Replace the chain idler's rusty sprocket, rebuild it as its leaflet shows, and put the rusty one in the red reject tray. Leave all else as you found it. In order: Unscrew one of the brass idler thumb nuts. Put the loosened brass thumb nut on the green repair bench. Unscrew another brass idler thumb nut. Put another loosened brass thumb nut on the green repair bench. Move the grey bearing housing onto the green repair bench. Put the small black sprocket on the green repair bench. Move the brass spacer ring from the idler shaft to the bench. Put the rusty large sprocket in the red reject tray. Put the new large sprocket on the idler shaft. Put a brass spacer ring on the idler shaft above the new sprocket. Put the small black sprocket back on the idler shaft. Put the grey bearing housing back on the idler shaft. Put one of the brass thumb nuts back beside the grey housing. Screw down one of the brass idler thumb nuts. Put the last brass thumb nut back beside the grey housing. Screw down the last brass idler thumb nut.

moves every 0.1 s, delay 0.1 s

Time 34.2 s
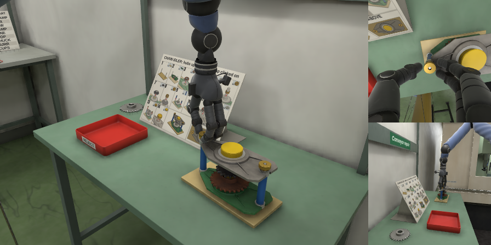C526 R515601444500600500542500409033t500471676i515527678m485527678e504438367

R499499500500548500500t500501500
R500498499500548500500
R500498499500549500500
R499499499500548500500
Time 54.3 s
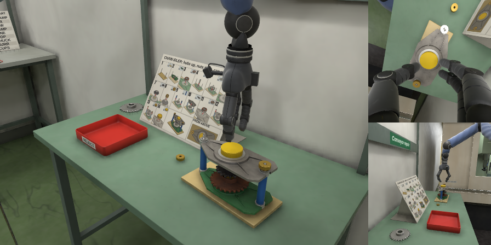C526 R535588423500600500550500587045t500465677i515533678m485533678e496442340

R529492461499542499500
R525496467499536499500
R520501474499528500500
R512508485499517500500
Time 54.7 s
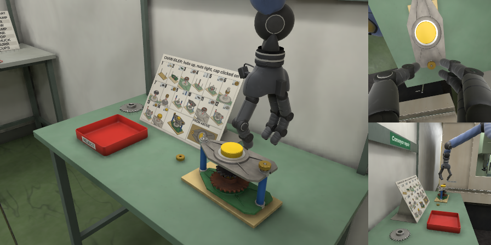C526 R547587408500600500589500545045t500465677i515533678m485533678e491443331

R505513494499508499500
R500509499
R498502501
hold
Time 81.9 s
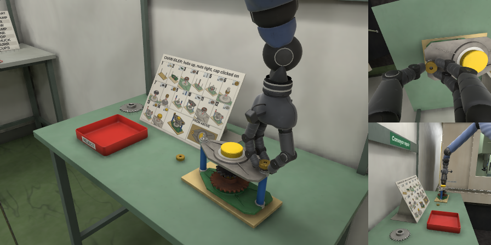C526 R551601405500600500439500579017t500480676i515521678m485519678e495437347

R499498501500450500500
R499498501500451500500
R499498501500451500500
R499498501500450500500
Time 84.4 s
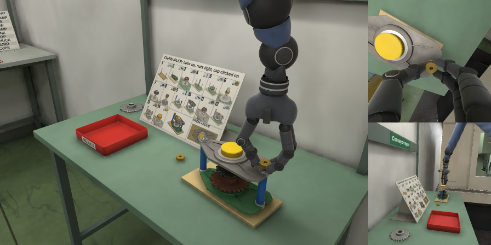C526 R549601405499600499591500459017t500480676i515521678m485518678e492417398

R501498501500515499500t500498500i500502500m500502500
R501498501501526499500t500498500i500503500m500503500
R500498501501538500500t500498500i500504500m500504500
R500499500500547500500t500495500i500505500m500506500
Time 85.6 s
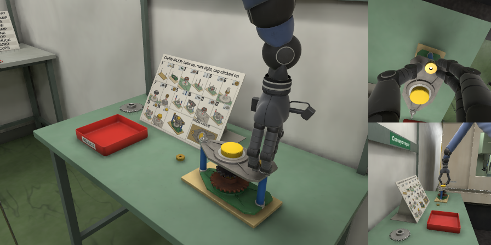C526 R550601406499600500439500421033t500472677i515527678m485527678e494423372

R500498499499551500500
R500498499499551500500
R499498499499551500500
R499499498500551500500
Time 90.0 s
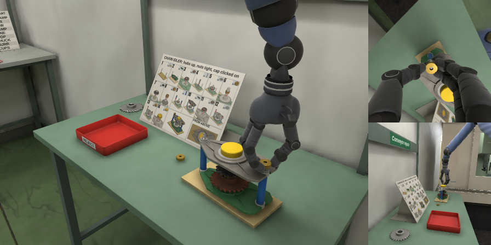C526 R551601406499600500402499482017t500480676i515521678m485520678e495429360

R499498501501450499500
R499497501501450499500
R499497501500450500500
R498497501500450500500
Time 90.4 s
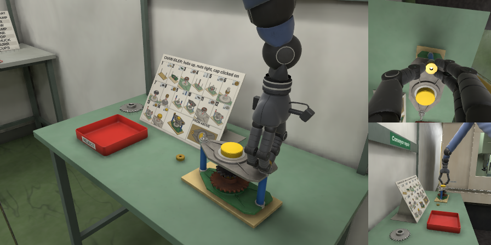C526 R551601406500600500441500419017t500480676i515520678m485521678e494424370

R498498501501450500500
R498498500501450500500
R498498499500450500500
R497497499500450499500
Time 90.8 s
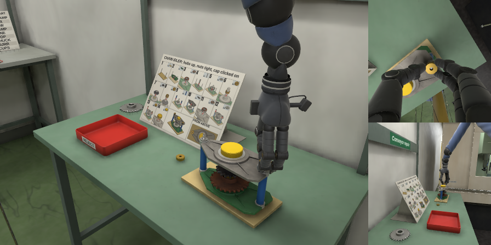C526 R550601406499600500512500401017t500481676i515520678m485521678e493420381

R497496499501450500500
R498495498501450500500
R498496498500455500500
R498496498500465500500
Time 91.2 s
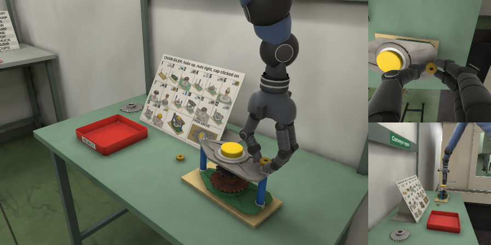C526 R550600406500600499577500436017t500480676i515520677m485521678e491417392

R499496499500478500500
R499497499
R499498499501498500500
hold
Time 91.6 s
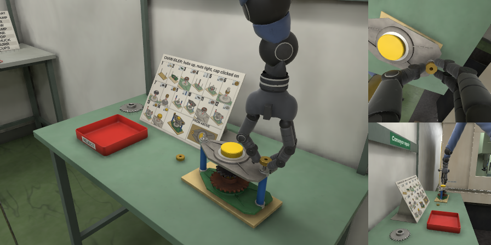C526 R550599406500600499591500459017t500480676i515520677m485521678e490416398

hold
R499489499
R499479499500501500500
R500467496500506500500
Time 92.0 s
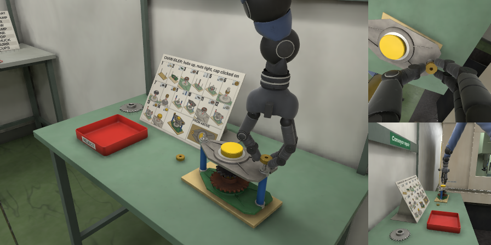C526 R550597406500600500591500459017t500480676i515520677m485521678e489415397

R503460491500513500500
R507467482500525500500
R509481475500537500500
R511496473500542500500
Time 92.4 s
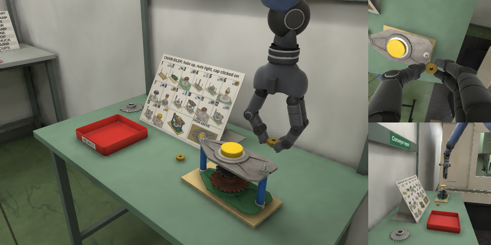C526 R552583401500600500576500435017t500480676i515520677m485521678e481407392

R511505472500543500500
R511513472500543500500
R509520474500542500500
R508532478499536500500
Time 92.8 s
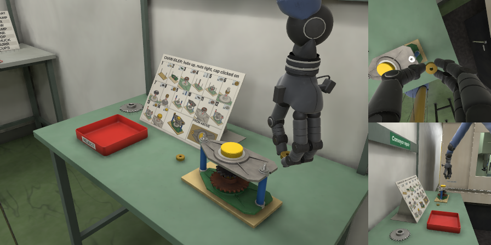C526 R557587389499600501521501402017t500480676i515520677m485521678e483411378

R507543483499529500500
R506549487499523499500
R505548488500519499500
R503542491500513499500t500517493m500483493
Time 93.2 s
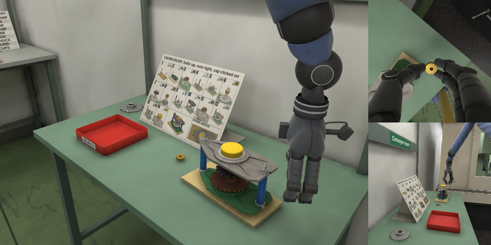C526 R560606382499600500479500402017t500481676i515520677m485521678e494425368

R501537494499509499500
R499533497499506499500e522532497
R499529498500504499500
R499529498500503499500
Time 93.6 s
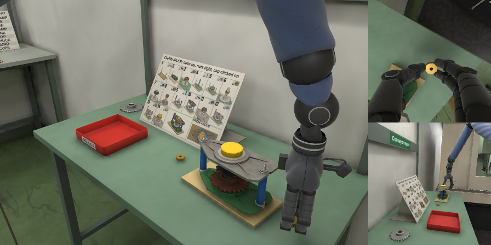C526 R561623379499600500466500406017t500480676i515520677m485520678e504439365

R499528499500502499500
R499522500
R498514499
R497507499
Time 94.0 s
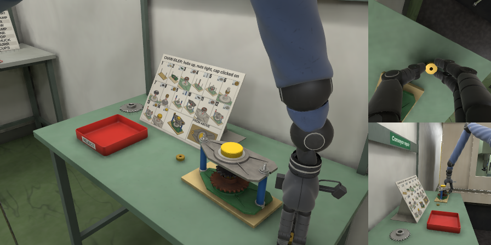C526 R561634379500600500464500407017t500480676i515520677m485520678e509448365

R498501500500500500500
Rt500519492i500486495m500485495
hold
Rt500514494i500489496m500488496
Rt500505498i500496499m500496499
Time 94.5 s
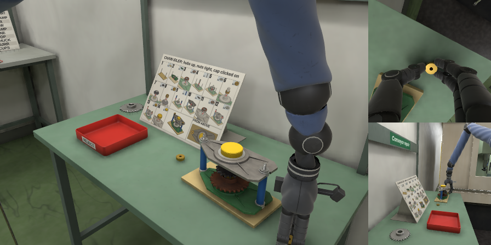C526 R561635378500600500463500407017t500480676i515520677m485520677e510449365

R499501500t500499500i500501500m500501500
Rt500498500i500502500m500502500
R499498499t500497500i500503500m500503500
R499490499t500496500i500504500m500504500
R499478500t500486500i500514500m500513500
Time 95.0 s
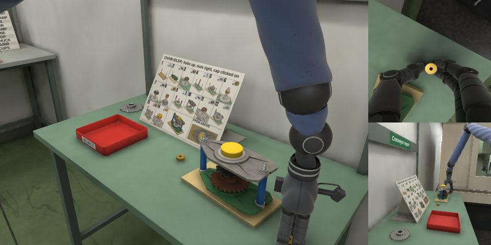C526 R561635378500600500463500407023t500477676i515522678m485523678e510449365

R498463500t500479500i500521500m500521500
R498453499t500475500i500525500m500526500e482473496
R497448500500501500500t500474500i500526500m500527500e479470495
R498447502t500474500i500527500m500527500e478471498
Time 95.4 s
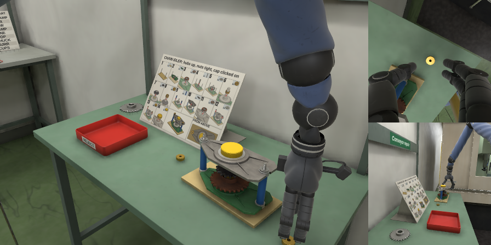C526 R561619378500600500463500407070t500453676i515545678m485546678e503438364

R498446502500501501500t500475500i500527500m500527500e477470501
R497446505500502501500t500480500i500520500m500519500e476471501
R492449513500504501500
R484455523500507501500
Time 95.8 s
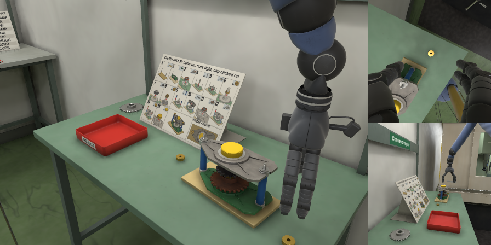C526 R560596380501600500461500408129t500424677i515575678m485576678e491422363

R478466534500510500500
R475477542500512500500
R474483545500513501500
R473485545500514501500
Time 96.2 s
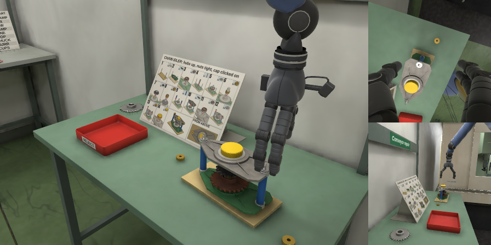C526 R550583395501600500447500415134t500421676i515577678m485577678e481412365

R472484544501514501500
R473485541501513500500
R477494536500511500500
R482506529500508501500
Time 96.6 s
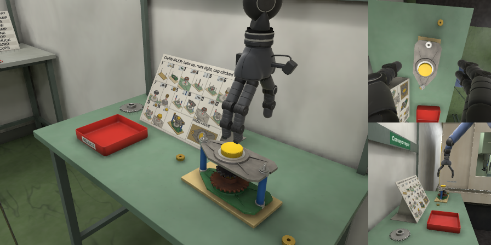C526 R539577414501600500431501428134t500421676i515577678m485577678e477408366

R489515517501505501500
R495517506
R497510500
hold
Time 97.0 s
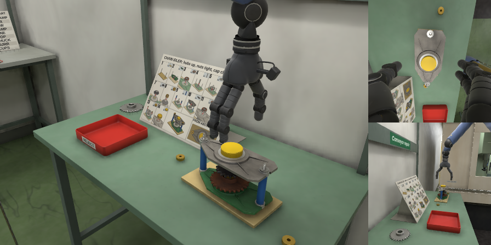C526 R535583420500600500426500433134t500421676i515577678m485577678e481412369

hold
R498498499
hold
hold
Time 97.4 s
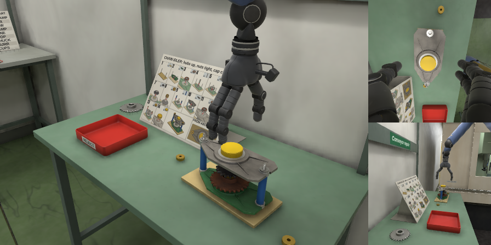C526 R535583420500600500426500432134t500421676i515577678m485577678e482412368

hold
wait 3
R499498499
R499498498
hold
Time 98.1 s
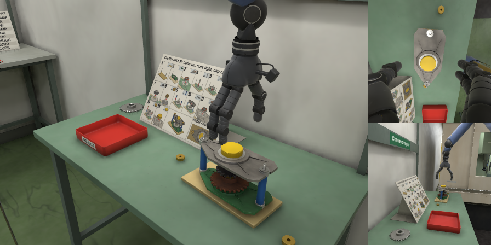C526 R535583420500600500426500432134t500421676i515577678m485577678e482412368

hold
hold
R497508501
R496518502
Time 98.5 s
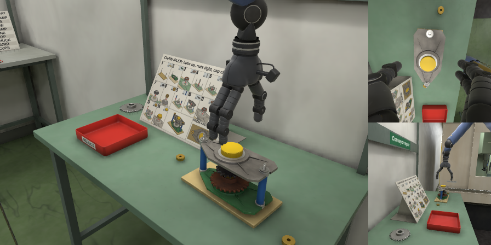C526 R535584420500600500426500432134t500421676i515577678m485577678e482412368

R495528503499500501500
R496533504
R496534504
R497531502
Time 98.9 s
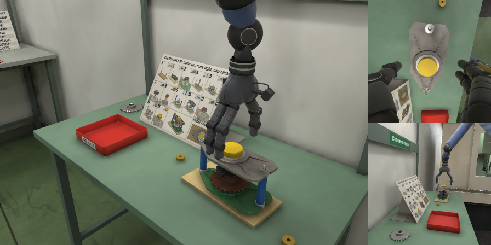C526 R534597422499600499426499432134t500421676i515577678m485577678e490419371

R498524500
R499517499
R499508499
hold
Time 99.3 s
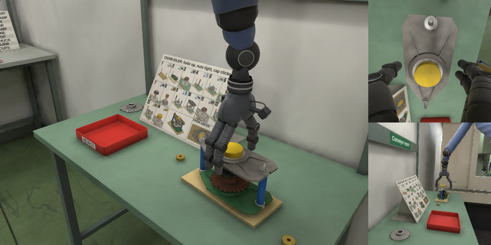C526 R533607422499600499426499432134t500421676i515577678m485577678e497427373

R499498499
hold
Rt500505500i500496500m500497500
R500499499t500513500i500489500m500489500
R500500499i500489500m500489500
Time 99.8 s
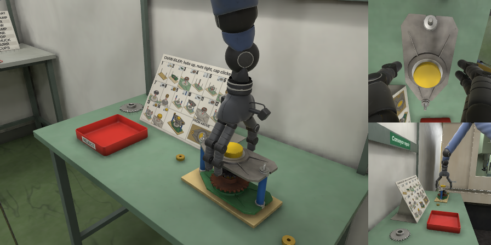C526 R533607422499600499426499432132t500422676i515577678m485577678e498428373

Rt500508500i500489500m500489500
Rt500493500i500488500m500489500
Ri500488500m500489500
Rt500498500i500501500m500501500
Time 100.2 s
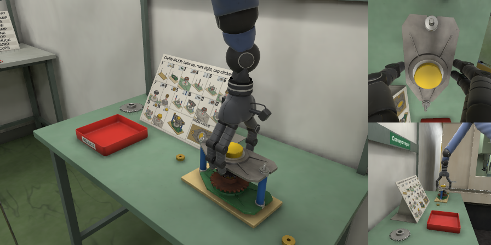C526 R534608422499600500426499432111t500430676i515563678m485563678e498428373

Rt500516501i500492500m500492500
Rt500530500i500482499m500483499
Rt500537499i500473498m500474498
Rt500534499i500473498m500474498
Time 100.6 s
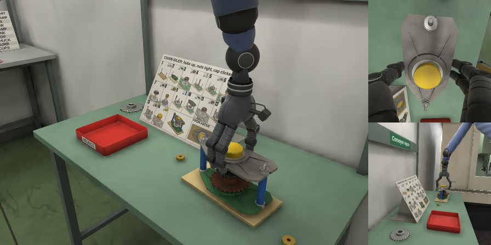C526 R534608422499600500426499432106t500431677i515560678m485560678e498428373

Rt500537497i500469497m500470497
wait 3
Rt500537497i500471497m500472497
R499496499
R499494499
R499491500
R499487500
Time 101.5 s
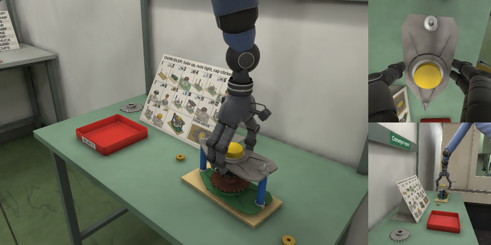C526 R534607422499600499426499432105t500432676i515560678m485560678e498428373

R499485499
R499483499
R499484499
R499486499
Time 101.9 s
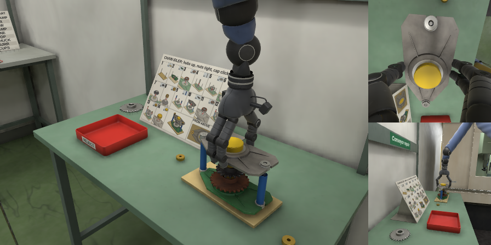C526 R534603422499600499426499432105t500432676i515560678m485560678e495424372

R498487499
R498487500
R499487500
R499488499
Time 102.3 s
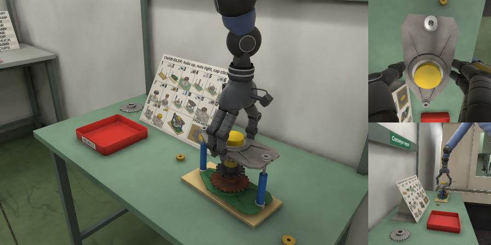C526 R534598422499600499426499432105t500432676i515560678m485560678e492421371

R499491499
hold
hold
R500489500
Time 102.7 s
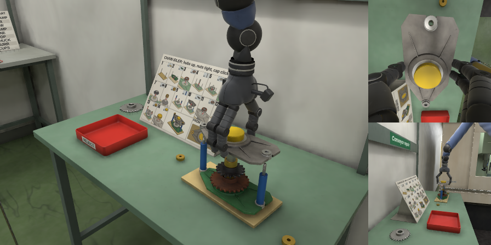C526 R534595422499600499426499432105t500432676i515560678m485560678e491420371

R502480502
R509475507
R517477513
R526487521
